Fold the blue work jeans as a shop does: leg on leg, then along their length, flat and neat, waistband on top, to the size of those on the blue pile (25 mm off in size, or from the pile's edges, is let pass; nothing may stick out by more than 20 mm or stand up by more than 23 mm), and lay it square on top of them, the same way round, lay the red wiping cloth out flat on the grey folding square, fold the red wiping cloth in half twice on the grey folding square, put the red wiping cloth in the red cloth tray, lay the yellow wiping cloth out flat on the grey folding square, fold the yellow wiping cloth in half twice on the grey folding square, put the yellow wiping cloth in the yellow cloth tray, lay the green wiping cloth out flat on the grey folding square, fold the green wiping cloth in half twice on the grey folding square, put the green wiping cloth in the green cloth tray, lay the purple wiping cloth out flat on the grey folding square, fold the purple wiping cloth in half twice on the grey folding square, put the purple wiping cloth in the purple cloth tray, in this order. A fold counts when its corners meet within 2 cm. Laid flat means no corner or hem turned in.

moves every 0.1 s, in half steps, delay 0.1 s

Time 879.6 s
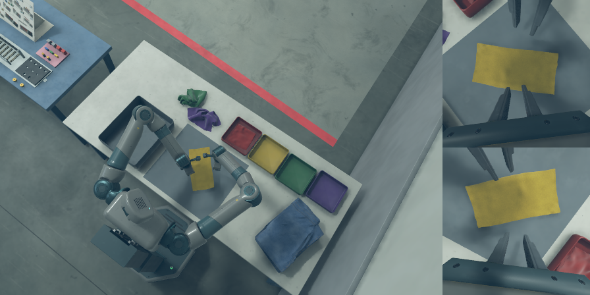C570 R518999409500600501519499598039e556928342 L475999403515599507539501408031e412915445

R488508418499468501500e525498458 L497500435494524516500
R483508427499470501497 L500502438495522514500
R475512439500474500500 L507506439496520513500
R469516448500476500500 L513512439495518512500
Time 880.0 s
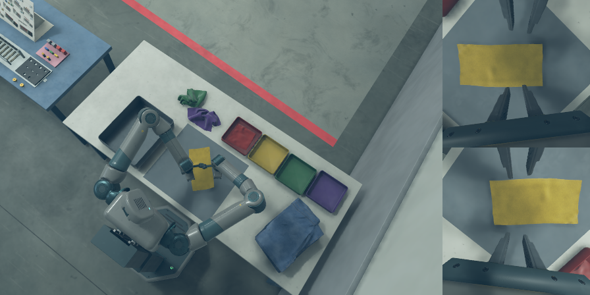C570 R516999396500600501501500600036e560928334 L475999393507600503527501404034e420914441

R468520452499478499500 L518520438496518510500
R470520456497480500500 L524524441498516509500
R473518464497486500500 L522522449499512507500
R480514474500490500503 L519516461499510504500e544518473
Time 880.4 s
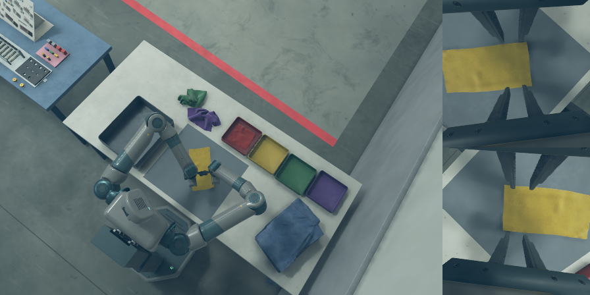C570 R512999389500600500490500599036e562929332 L478999384502600501517500402034e429917436

R488508484500494500500 L510508474499506504500
R491504492500496500496
hold
hold
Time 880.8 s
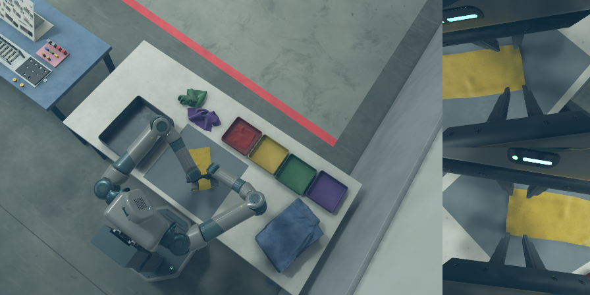C570 R510999387500600500486500599034e562930332 L480999380499600500514500401034e435919432

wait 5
L497500500
R497498500 L496500502
hold
hold
hold
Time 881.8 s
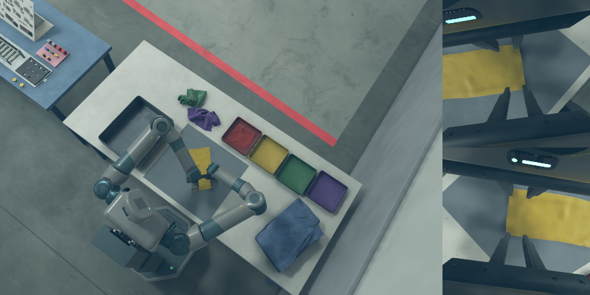C570 R510999387500600500486500599034e562930332 L480999380499600500514500401034e435919432

hold
R496504499 L496506499
R496512499 L494514497
R497520497 L491526495
R497526497 L493536493
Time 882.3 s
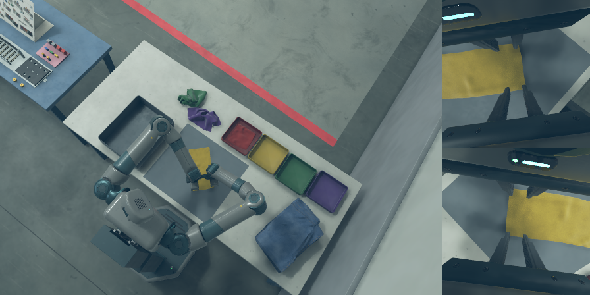C570 R509999387500600500486500599034e562931332 L480999380499600500514500401034e435920432

R497528494e496518510 L493536493
R497528497 L494532495
R497528497 L494526497
R497528497 L496522499
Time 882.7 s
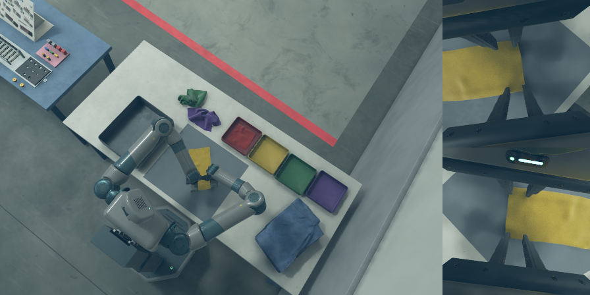C570 R509999386500600500486500599034e562933333 L479999379499600500514500401034e436924432

R497524497 L497518500
R499520499500500500503 L499512501501500499503
L499508501501500499497
R497508500500500500491 L497506500500500500490
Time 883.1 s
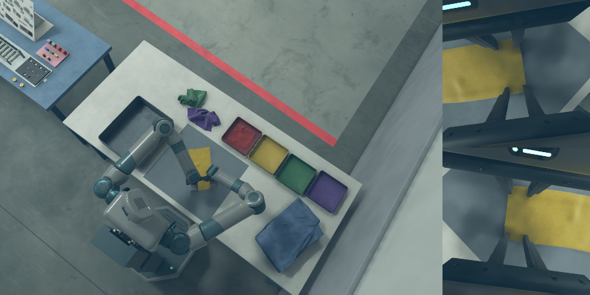C570 R509999386499600500486500599037e561936334 L479999379500600500514500401036e437926432

L497506503500500500500
R497506503500500500492 L496506504500500500497
R499506504 L497506506
R497506506500500500497 L496506507500500500497
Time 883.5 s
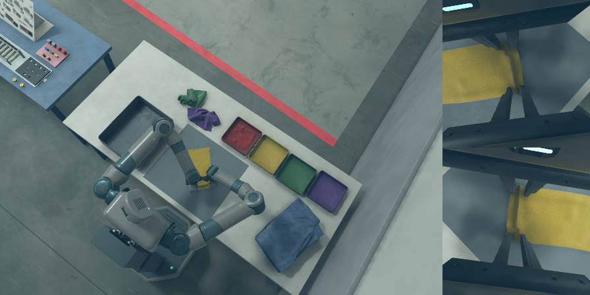C570 R509999386500600500486500599025e561936334 L479999379500600500514500401025e437927433

R496506507 L496506510
R496506507500500500496 L495506512501500501497
R496506507
L495504509
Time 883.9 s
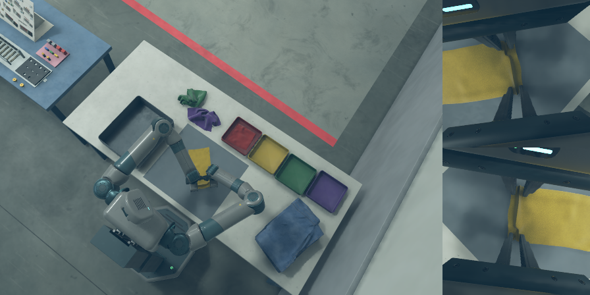C570 R509999388499600500486500599018e561937335 L479999380500600500514500401019e436927433

hold
hold
hold
hold
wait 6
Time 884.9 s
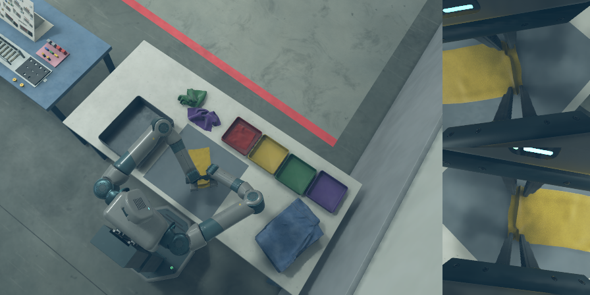C570 R509999388499600500486500599018e561937335 L479999381500600500514500401019e436927433

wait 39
R497506503500500500493 L496506504500500500493
R497506506500500500491 L496506507500500500491
R498506509 L493506510500500500494
R496506510500500500495 L494504513501500501495
R498506511 L494504513
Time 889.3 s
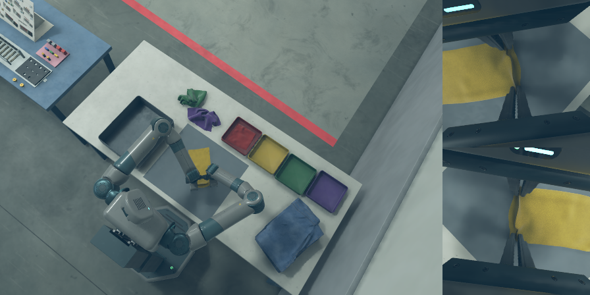C570 R509999389499600500486500599009e561937335 L479999382500600500514500401006e435927434

hold
hold
R500504503 L496502504
R500502500 L496500502500498500490
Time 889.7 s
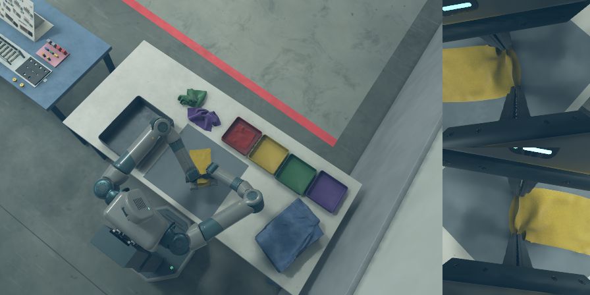C570 R509999390499600500486500599002e560937336 L479999383500600500514500401004e434927434

R500498500 L496498502
R500494500 L496492499
R500486500 L496486499
R499472501500500503500 L496474502501500496500
